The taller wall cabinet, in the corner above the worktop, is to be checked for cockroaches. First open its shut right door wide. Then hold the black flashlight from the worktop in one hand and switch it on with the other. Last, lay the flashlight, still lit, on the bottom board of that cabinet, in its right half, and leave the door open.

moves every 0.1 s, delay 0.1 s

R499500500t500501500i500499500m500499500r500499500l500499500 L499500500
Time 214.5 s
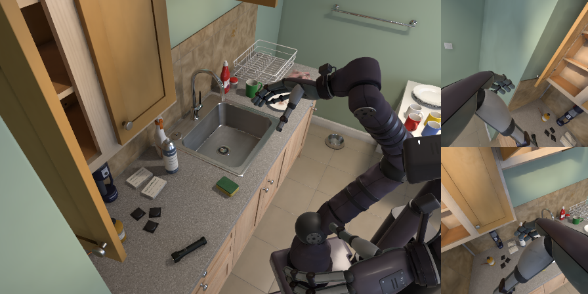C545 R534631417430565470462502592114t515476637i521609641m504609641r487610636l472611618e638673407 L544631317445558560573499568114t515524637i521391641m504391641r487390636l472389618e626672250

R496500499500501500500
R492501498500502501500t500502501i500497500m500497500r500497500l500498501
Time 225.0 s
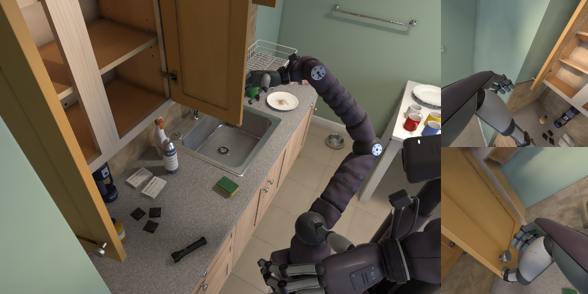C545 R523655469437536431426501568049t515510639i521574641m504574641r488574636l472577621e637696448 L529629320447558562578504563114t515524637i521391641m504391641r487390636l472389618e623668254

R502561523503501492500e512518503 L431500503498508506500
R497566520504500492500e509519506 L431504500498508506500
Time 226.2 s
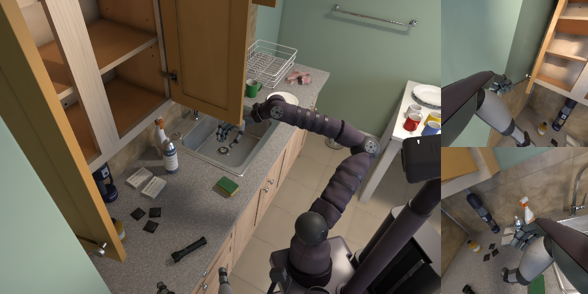C545 R506722477451562438429514570052t515509639i521575641m504576641r488576636l472578621e634698452 L489666316457554572590526535114t515524637i521391641m504391640r487390636l472389618e621668253

R467551486504501491500 L495558514498507505500
R470544486504501492500 L495551516498507504500
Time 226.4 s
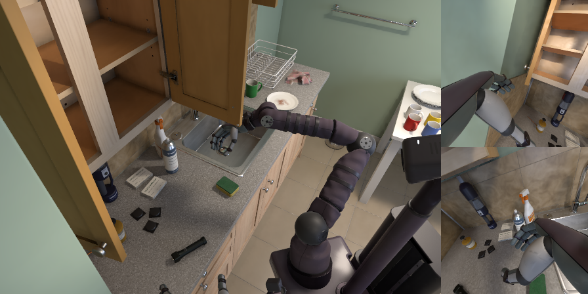C545 R500731475455566440430516570052t515509639i521576641m504576641r488576636l472579621e629693453 L488677319458553573591529531114t515524637i521391641m504391641r487390636l472389618e622668255

R472540485504501492500r500501500 L495547517498507504500
R470539483504501492500e460469496 L493546519498507504500
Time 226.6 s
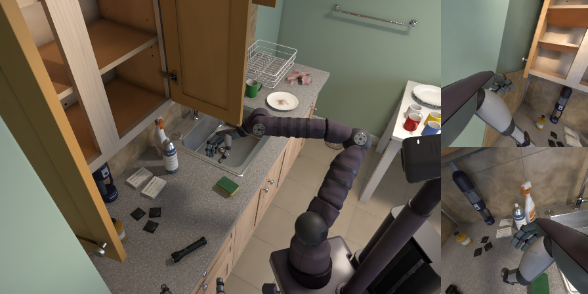C545 R495738473458569441431518571052t514509639i521576641m504576641r488576636l472579621e624688453 L487685322460553574591532526114t515524637i521391641m504391640r487390636l472389618e622665259

R469541480504501491500t500499500i500501500m500501500e453467494 L491549520498506504500
R465543475505501491500 L488552524499507504500
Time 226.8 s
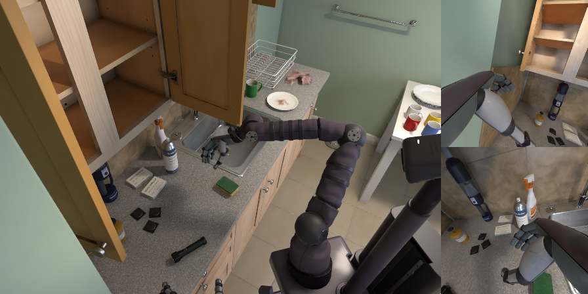C545 R490746470461572443433520571053t514508639i521576641m504576641r488577636l472579621e616683452 L486693325461553575591535522114t515524637i521391641m504391640r487390636l472389618e619662266

R463545470506501490500l500501500 L485555527498507504500
R461545463506501489500 L483556530498508505500
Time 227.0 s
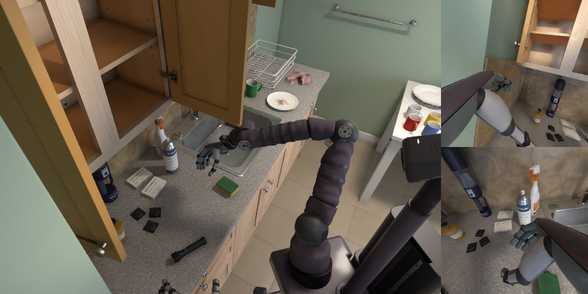C545 R484754466465576445434522572054t514508639i521576641m504577641r488577636l472579621e605676450 L483702330463553576591537518114t515524637i521391641m504391640r487390636l472389618e613659270

R462544459506501488500t501499500i500501500r500501500l500501500 L482555532498508505500
R469533464505501490500 L485545527498506504500
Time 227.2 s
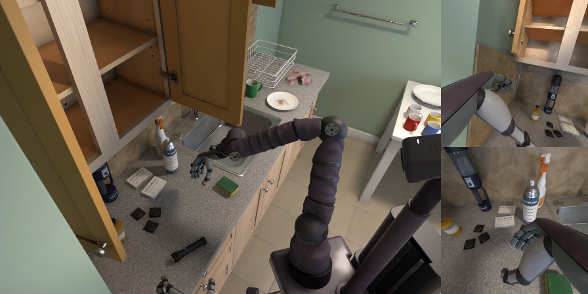C545 R477762459471580448436524573054t515508639i521577641m504577641r488577636l472580621e590669444 L480712336465553577591540513114t515524637i521391641m504391640r487390636l472389618e604658274

R479521473504501493500 L490531519499504503500
R488512481503500495500 L494520513499503502500
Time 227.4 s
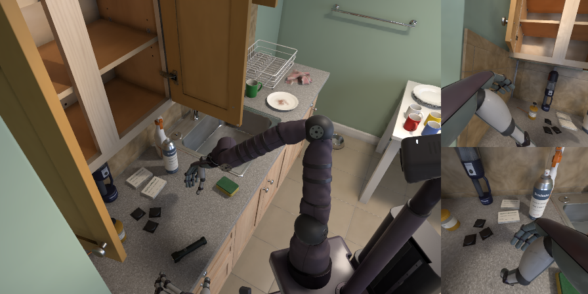C545 R473767454475583450437526573055t515507639i521577641m504577641r488578636l472580621e579665438 L478718340467553578590542510114t515524637i521391641m504391640r487390636l472389618e597657278

R492509483502500496500 L496515511
R493508484502500496500 L495514510499502502500
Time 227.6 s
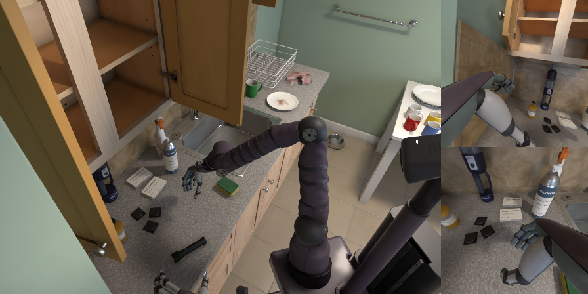C545 R472769451477584451438526574055t515507639i521577641m504577641r488578636l472580621e575664435 L477721342467553578590543508114t515524637i521391641m504391640r487390636l472389618e594657279

R492507484502500497500 L495514510500502502500
R492507484502500497500m500501500l500501500 L495514509500503502500
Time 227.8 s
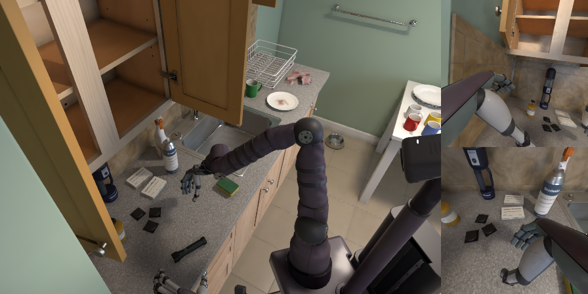C545 R470770449479585452438527574055t515507639i521577641m504577641r488578636l472580621e571663432 L476724344468553578590544507114t515524637i521391641m504391640r487390636l472389618e591658281

R491508476503500495500 L493519514499503502500
R490511465503501493500 L490526520499504503500
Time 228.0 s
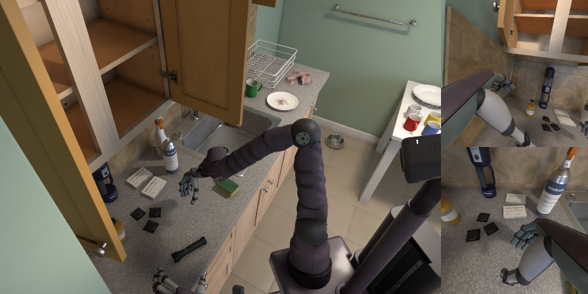C545 R469772446481586453439528574056t515507639i521577641m504577641r488578636l472581621e570664432 L475726346469553579589545505114t515524637i521391641m504391640r487390636l472389618e587658283

R489511454504501492500t500499500i500501500r500501500 L486533525498505503500
R493509444505501490500 L482539530498507504500
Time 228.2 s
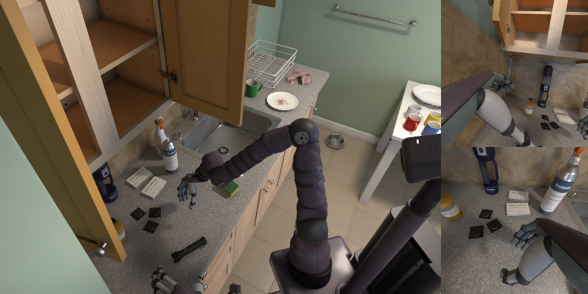C545 R467774439485588454441529575056t515507639i521577641m504578641r488578636l472581621e568665434 L472732350470554579589546502114t515524637i521391641m504391640r487390636l472389618e581659286

R498503436506500489500m500501500 L479543534498507505500
R508496432506500488500 L478546536498508505500e444525534
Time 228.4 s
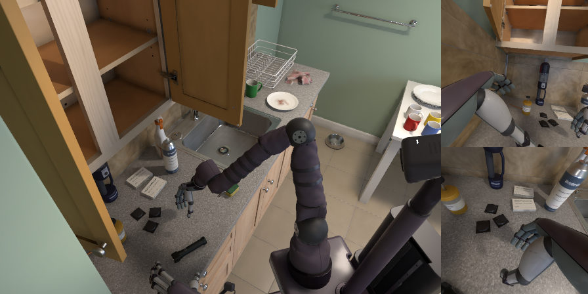C545 R466776429491590457443530576057t515506639i521578641m504578641r488579636l472581621e566666436 L469739356472554579587549498114t515524637i521391641m504391640r487390636l472389618e571662291

R516491434505500489500 L478545536498507505500
R521489446504500491500 L483536530498506504500
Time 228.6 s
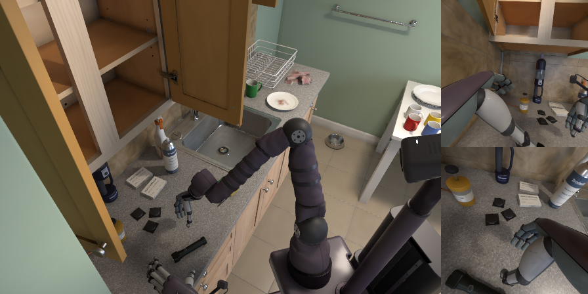C545 R468775417497592461445531578057t515506639i521578641m504578641r488579636l472581621e565666435 L465747362474554580586551493114t515524637i521391641m504391640r487390636l472389618e562667297

R520489461503500493500 L488526521499504503500
R514492477 L494514511
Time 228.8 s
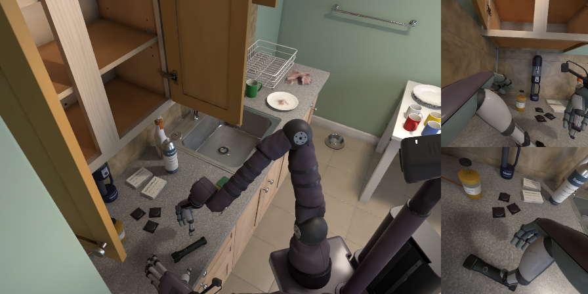C545 R472773410501593463447532578057t515506639i521578641m504578641r488579636l472581621e565664432 L462752367476555580585552490114t515524637i521391641m504391640r487390636l472389618e556671300

hold
L500500501500500501500
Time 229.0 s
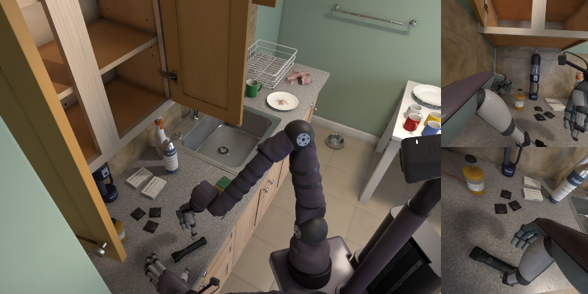C545 R473772407502593463447532579057t515506639i521578641m504578641r488579636l472581621e565664430 L461754368476554580584553489114t515524637i521391641m504391640r487390636l472389618e555672301

R502499499500500499500 L501499500
hold
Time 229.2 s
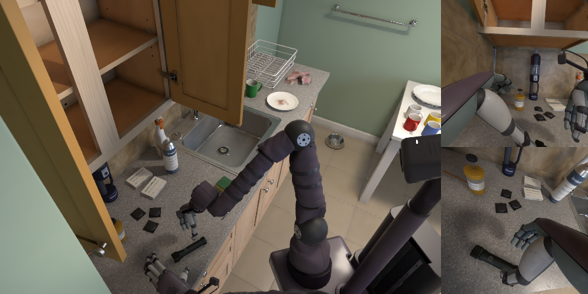C545 R474772407503593463448533579057t515506639i521578641m504578641r488579636l472581621e565664431 L461754368476554580584553489114t515524637i521391641m504391640r487390636l472389618e554672302

hold
hold
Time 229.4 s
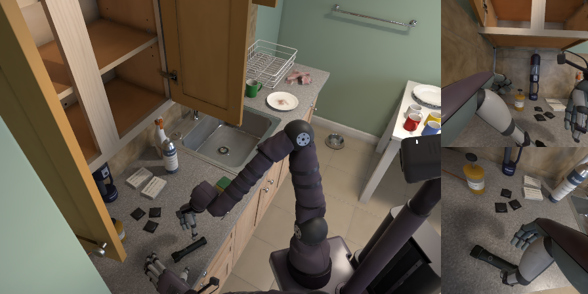C545 R474772407503593463448533579057t515506639i521578641m504578641r488579636l472581621e565664431 L461754368476554580584553489114t515524637i521391641m504391640r487390636l472389618e554672302

hold
hold
R502498499 L502498499
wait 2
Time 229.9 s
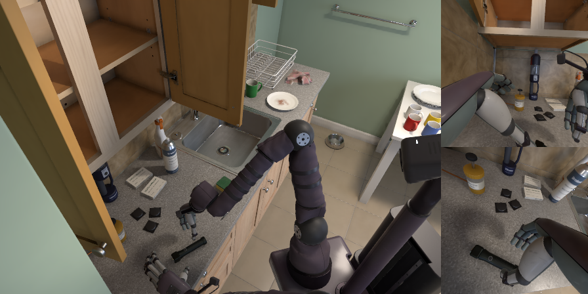C545 R474772407503593463448533579057t515506639i521578641m504578641r488579636l472581621e565664431 L461754368476554580584553489114t515524637i521391641m504391640r487390636l472389618e555672302

L502499499
R502499500
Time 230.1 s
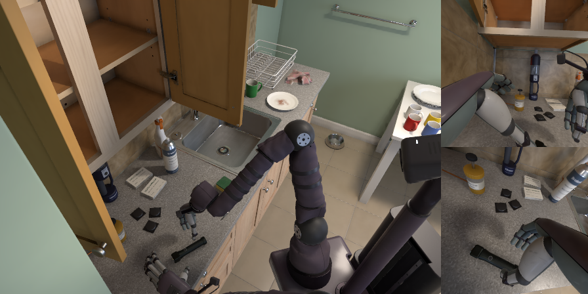C545 R474772407503593463448533579057t515506639i521578641m504578641r488579636l472581621e565664431 L461754368476554580584553489114t515524637i521391641m504391640r487390636l472389618e555672301

hold
hold
R502504498t500502500i500498500m500499500r500499500l500499500
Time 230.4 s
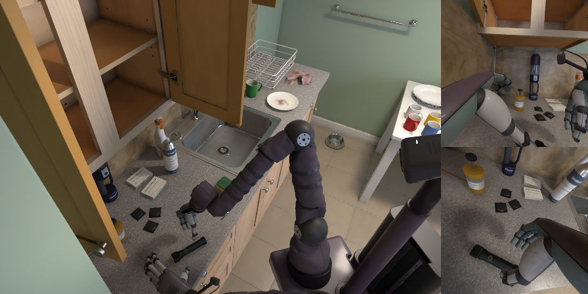C545 R474772407503593463448533579057t515506639i521578641m504578641r488579636l472581621e565664430 L461754368476554580584553489114t515524637i521391641m504391640r487390636l472389618e555672301

R502510496t500507500i500495499m500497499r500497500l500497500
R503518494t500505500i500497499m500498499
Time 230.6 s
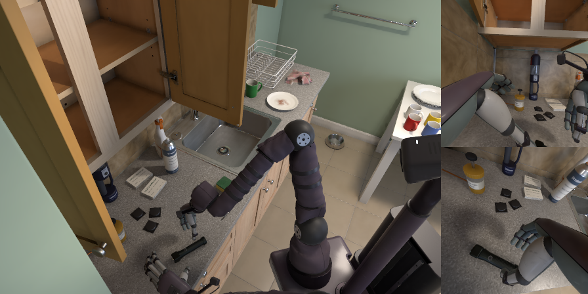C545 R474773407503593463448533579053t515509640i521576641m504577640r488577636l472580621e564665432 L461754368476554580584553489114t515524637i521391641m504391640r487390636l472389618e555672301

R503523492t500514499i500493499m500495499r500496500l500496500
R503526491t500499500i500499500m500500501r500497500
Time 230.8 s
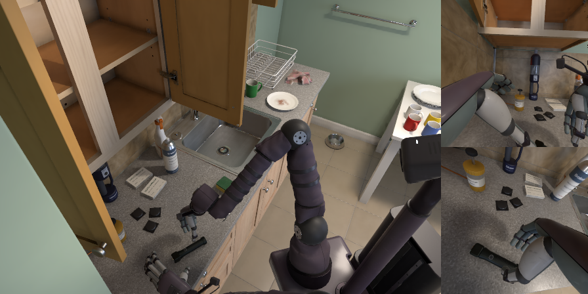C545 R474777406503593463448533579045t515514639i521573640m504575640r488575636l472578621e562668437 L461754368476554580584553489114t515524637i521391641m504391640r487390636l472389618e555672301

R502526489500499500500t500507499i500494499m500497500r500496500l500496500
R502525489t500496501i500499501m500496501
